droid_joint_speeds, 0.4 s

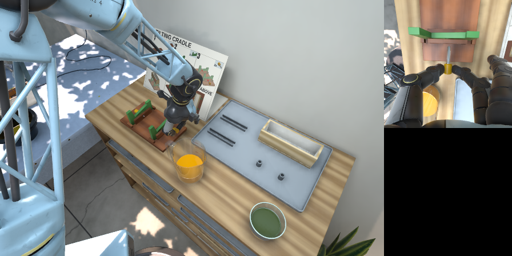R joints 24 30 -19 118 35 40 -13, 536 -312 84, 13 17 -98, 58 -81 -6, 12, tips 0 -19 175, 30 95 176, 0 17 178, -30 95 176. Torso joints 516. Base. Camera -10 -266 756, 62 -13 -78, -25 -97 -4

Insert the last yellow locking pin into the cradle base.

[0.10, 0.06, 0.10, 0.05, 0.15, -0.11, -0.17, 1.00, 0.000, 0.000, 0.000, 0.000, 0.000, 0.000, 0.000, 0.000, 0.000, 0.000, 0.000, 0.000, 0.000, 0.000, 0.000, 0.000]
